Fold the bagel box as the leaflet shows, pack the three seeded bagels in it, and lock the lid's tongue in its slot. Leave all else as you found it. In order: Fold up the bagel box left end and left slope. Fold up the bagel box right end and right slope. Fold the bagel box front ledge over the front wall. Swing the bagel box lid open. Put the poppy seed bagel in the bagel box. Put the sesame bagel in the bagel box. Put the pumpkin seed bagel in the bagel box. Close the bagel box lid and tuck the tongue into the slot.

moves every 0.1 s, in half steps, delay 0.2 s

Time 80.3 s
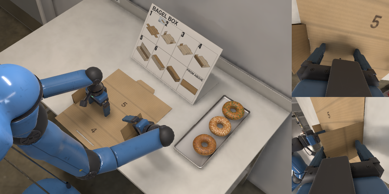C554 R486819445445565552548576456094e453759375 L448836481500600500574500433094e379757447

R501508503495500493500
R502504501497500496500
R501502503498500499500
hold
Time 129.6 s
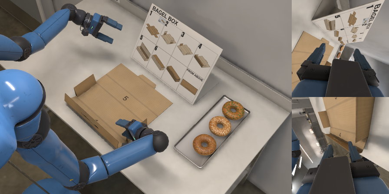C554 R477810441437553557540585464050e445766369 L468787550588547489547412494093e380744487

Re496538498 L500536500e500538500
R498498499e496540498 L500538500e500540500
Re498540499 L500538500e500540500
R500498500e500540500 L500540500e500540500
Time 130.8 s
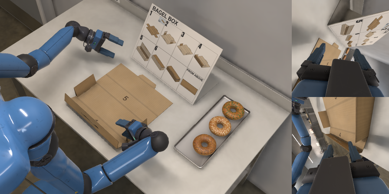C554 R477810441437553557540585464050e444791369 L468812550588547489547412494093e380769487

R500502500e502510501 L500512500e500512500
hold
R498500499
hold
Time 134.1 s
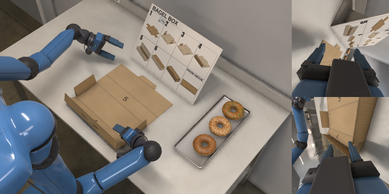C554 R475815438445552565551583478050e437796364 L468815550588547489547412494093e380773487

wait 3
R500500500
hold
hold
R503494499506500506500
R505490498511498513500
R507492499513496514500
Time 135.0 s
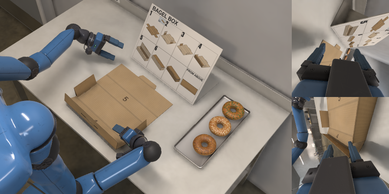C554 R474815438444552565551583477050e436796364 L468815550588547489547412494093e380773487

R508496502513496514500
R506500501
R502504501
R498508499500498500500
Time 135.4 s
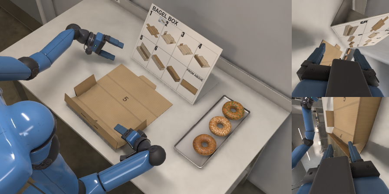C554 R476813438438540568543589487050e439796365 L468815550588547489547412494093e380773487

R498510499
hold
R496508500
R493508496
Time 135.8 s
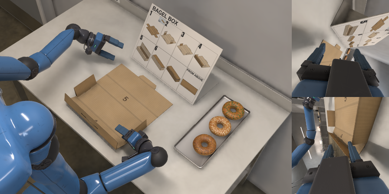C554 R476814438437538568542590488049e440796366 L468815550588547489546412494093e380773487

hold
R493508496
R493506496
R493506496
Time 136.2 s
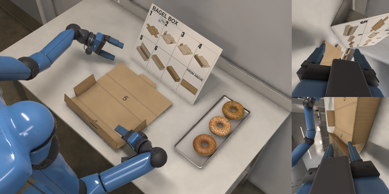C554 R476814438438538568543590489048e440796365 L468815550588547489546412494093e380773487

R493508496
R493508496
R493508496
R493506496
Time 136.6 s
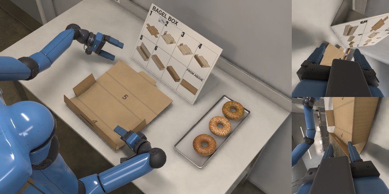C554 R475814437438538568543590489048e439796365 L468815550588547489546412494093e380773487

hold
hold
hold
hold
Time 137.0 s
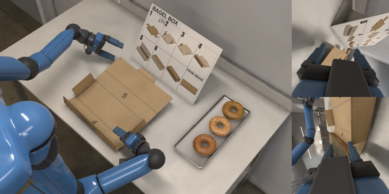C554 R474814436438538568543590489049e438796364 L468815550588547489546412494093e380773487

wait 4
L515506497
L528512494
L533514493
L532514495
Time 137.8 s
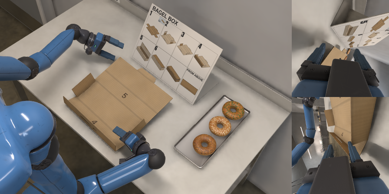C554 R474814436437538568543590488049e438796364 L469816549588547489546412494093e380773487

L531516494
L528512494
L515506497
L504502500
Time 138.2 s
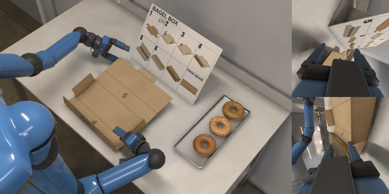C554 R474814436437538568542590489049e438796364 L477819548588547489546412494093e385769489

hold
hold
hold
hold
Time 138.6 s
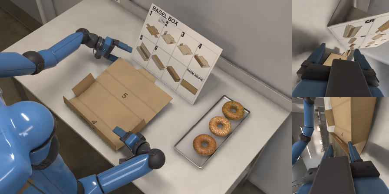C554 R474814436437538568542590489049e438796364 L478820547588547489546412494093e387767490

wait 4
R499506502 L502500501
R501506503
R501506503
R501504503
R501502503
R501500503
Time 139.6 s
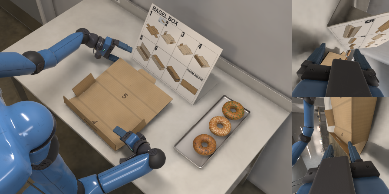C554 R474814436437538568542590489049e438796364 L479820547588547489546412494093e387767490

R501498503
R501492503
R500486504499502497505
R494484511494506490500
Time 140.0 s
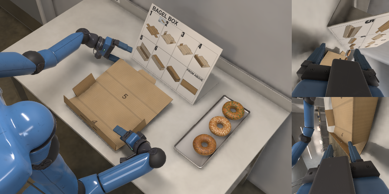C554 R475814437437538568542590488050e439796365 L479820547588547489546412494094e387767490

R488482518488510480510
R486480522486512475500
R487482525486512475515
R482490534486512475500
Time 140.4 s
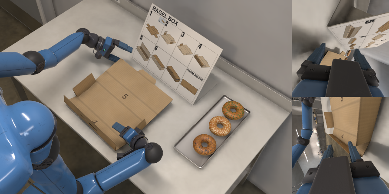C554 R474810439444547568549585482050e436796364 L479820547588547489547412494094e387767490

R477498540485512476505
R476502541485512476500
R478502542486512475505
R478500541486512475500
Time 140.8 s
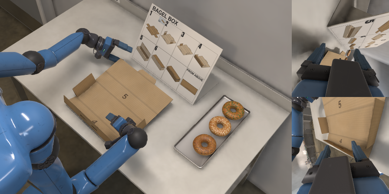C554 R469808447461564566562572467070e432796362 L479820547588547489547412494094e387767490

R476500541486512475505
R473506547488512476500
R471514550488512476505
R470516552486512475500
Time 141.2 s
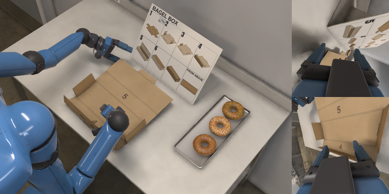C554 R464809456481577561571554454080e432796362 L479820547588547489547412494094e387767490

R469516554486512475505
R469516554486512475500
R470516552486510475500
R474520549489510478500
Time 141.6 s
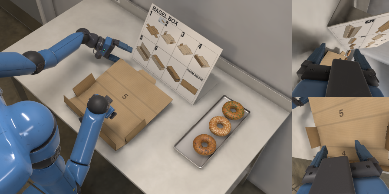C554 R458812468502585553574534442090e433796368 L479820547588547489547412494094e387767490

R476528546491508484503
R478532545491508484500
R478532545491508484500
R477530547491508484500
